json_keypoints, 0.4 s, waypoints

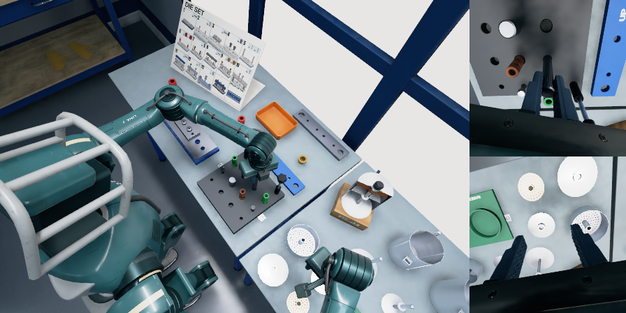R 401 -398 1056, 0 0 -100, 0 100 0, 62. L 475 -62 968, 0 0 -100, 96 -26 0, 15. Base. Camera 191 -316 1808, 29 38 -88, 80 -60 1
{"right": {"points": [400.9, -398.2, 1175.7, 401.3, -439.0, 1055.7, 401.3, -357.5, 1055.7]}, "left": {"points": [474.6, -62.4, 1087.9, 491.6, -66.7, 967.9, 457.5, -57.4, 967.9]}, "base": [0.0, 0.0, 0.000]}

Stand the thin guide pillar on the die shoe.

{"right": {"points": [400.5, -398.2, 1175.9, 401.0, -439.0, 1055.9, 400.9, -357.5, 1055.9]}, "left": {"points": [463.6, -31.2, 1154.4, 473.6, -33.2, 1034.5, 453.8, -28.8, 1034.4]}, "base": [-0.2, 0.2, 0.000]}
